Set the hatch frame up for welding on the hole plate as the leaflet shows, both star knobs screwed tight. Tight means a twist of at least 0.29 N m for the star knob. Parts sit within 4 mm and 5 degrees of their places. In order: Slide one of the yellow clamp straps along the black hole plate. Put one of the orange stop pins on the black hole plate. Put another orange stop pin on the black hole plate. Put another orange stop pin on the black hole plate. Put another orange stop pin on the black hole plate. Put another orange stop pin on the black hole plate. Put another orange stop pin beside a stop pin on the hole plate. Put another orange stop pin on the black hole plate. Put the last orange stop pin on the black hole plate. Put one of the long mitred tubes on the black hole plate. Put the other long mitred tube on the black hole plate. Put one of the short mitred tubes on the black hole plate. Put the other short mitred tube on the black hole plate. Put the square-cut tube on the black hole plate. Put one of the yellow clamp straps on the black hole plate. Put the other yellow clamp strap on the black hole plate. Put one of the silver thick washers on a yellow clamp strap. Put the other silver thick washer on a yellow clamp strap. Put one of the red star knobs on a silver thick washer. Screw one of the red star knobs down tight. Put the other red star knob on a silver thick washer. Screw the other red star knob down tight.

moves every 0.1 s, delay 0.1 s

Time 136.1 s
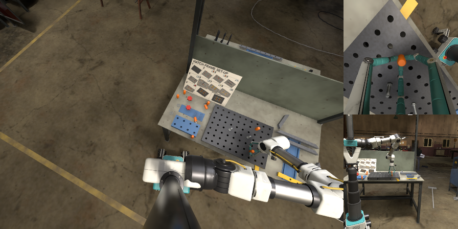C569 R651773279499600495401500511016t500486698i516509699m490506698e638630222

R496499501t502529489i458470473
Rt502529489
R498498501t502529489
R499498501t502529488m529488487
R499499501t502529488
R499500501t502529489
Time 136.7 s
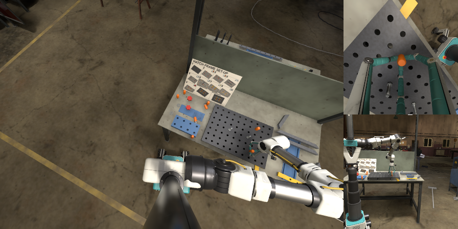C569 R651773280499600495401499511017t500486699i516509699m490506698e638631222

R499501501t502529489
Rt502529489m529487487
R499501501t502529488
R500501501t502529488
R501500500t502529488
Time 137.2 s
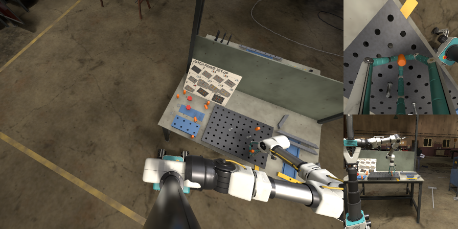C569 R651773280499600495401499511016t500486698i516509699m491506698e638631222

R502499500t502529488
Rt502529489
R501498499t502529489
R502498498t502529489
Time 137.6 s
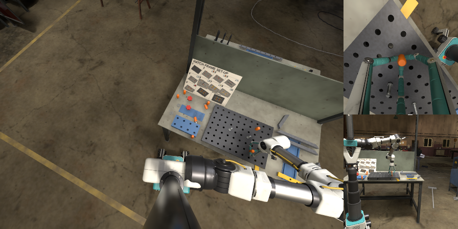C569 R651773280498600495401499511016t500486698i516509699m491507698e638631222

Rt502529489
R501497497t502529489
R501498497t502528489
R501500497t502529488
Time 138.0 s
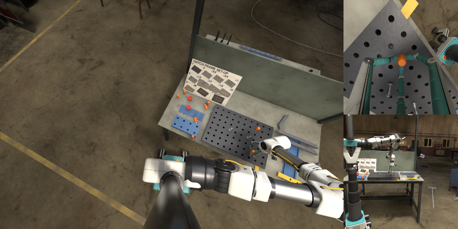C569 R652772279498600495401499511017t500487699i516510699m491507698e638630222

R501501497t502529488
R501502498t502529488
R500503498t502528488
R500503498t502528489
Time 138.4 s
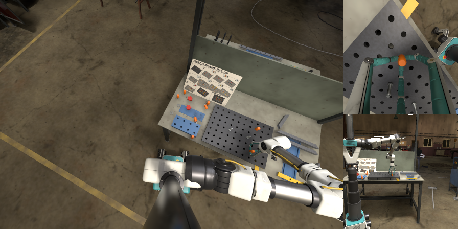C569 R652773279498600495401499511016t500487698i516510699m491507698e639631222

R500503498t502528489m529485486
Rt502528489
R499502498t502528489
Rt502528489
Rt502528489i457470473
Rt502528489
Rt502528489
R499500497t502528489
R499499496t502528489
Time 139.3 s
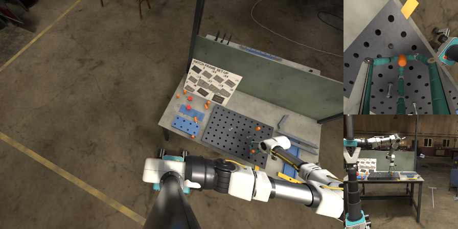C569 R652773279499600495401499511016t500487698i516510699m491507698e639631222

R498500497t502528489
R498501497t502528489
Rt502528489
R498502498t502528489
Rt502528489
R498501497t502528489
R497500495t502528489
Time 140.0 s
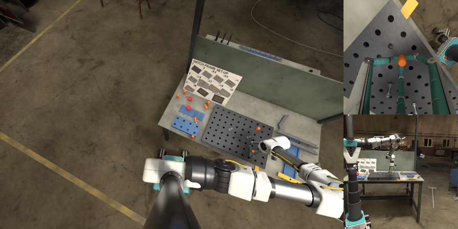C569 R652773279499600495401499511016t500487698i516510699m490507698e638630222

Rt502528489
R496499496t502528489
Rt502528489
R497500497t502528488
